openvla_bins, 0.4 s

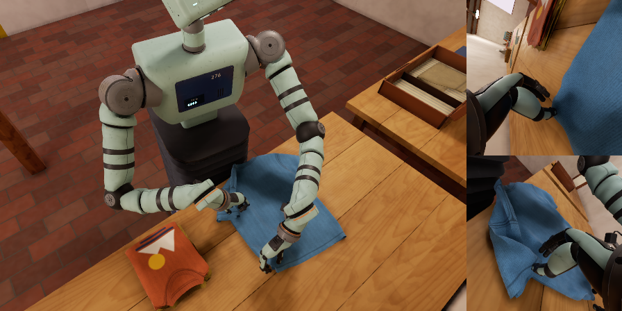R 6 178 1002, 0 62 78, 92 -31 25, 23, tips 13 21 104, 17 57 105, 4 57 105. L 117 318 892, 15 80 58, 87 -39 30, 23, tips 12 -22 105, 18 -57 105, 4 -58 105. Base. Camera 1713, 0 -62 -78

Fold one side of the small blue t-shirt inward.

128 136 138 128 128 128 79 128 128 128 128 128 128 128 128 128 128 139 137 128 128 128 75 128 128 128 128 128 128 128 128 128 128 128 128
